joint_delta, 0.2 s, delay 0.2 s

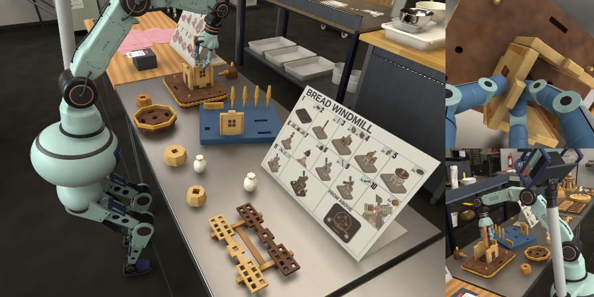R joints -17 27 72 6 88 -88, 459 174 143, -30 6 -95, -22 97 13, 7, tips 0 -22 146, 6 2 147, -6 1 147. Torso joints 230. Base. Camera 229 -1127 690, 19 77 -61, 97 -24 0

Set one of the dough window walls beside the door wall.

R499497507507492524493t500503499i491497495m509497496 B500500500
